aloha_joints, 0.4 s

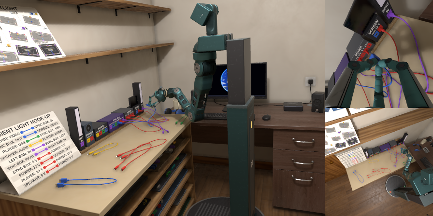R joints 39 17 105 61 -51 125, 595 -225 949, 78 -1 -63, -62 -14 -77, 2, tips 0 -13 152, 7 4 149, -7 4 149. Torso joints 613. Base. Camera -419 1508 1426, 45 -86 -25, -89 -45 -9
[0.673, 0.293, 1.836, 1.072, -0.895, 2.180, 0.02, 0.000, -0.013, 0.152, 0.007, 0.004, 0.149, -0.007, 0.004, 0.149, 0.613, 0.000, 0.000, 0.000]

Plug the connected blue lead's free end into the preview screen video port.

[0.620, 0.619, 1.247, 1.026, -0.798, 2.212, 0.02, 0.000, -0.011, 0.152, -0.008, -0.004, 0.138, 0.008, -0.004, 0.138, 0.613, 0.000, 0.000, 0.000]
